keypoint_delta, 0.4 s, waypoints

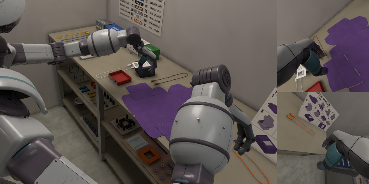R 319 565 522, -6 95 -31, 98 11 16, 70, tips 21 13 153, 30 103 155, 6 103 155. L 89 722 1267, -10 99 -5, -89 -12 -44, 50, tips 22 -23 153, 30 -93 155, 6 -93 154. Base. Camera 1697, 3 57 82, 100 -6 0

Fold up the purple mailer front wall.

R494564629505505513491507533t500500500i500499500m500500500 L500501501496499497504500501t500500500i500501500m500500500 B500500500
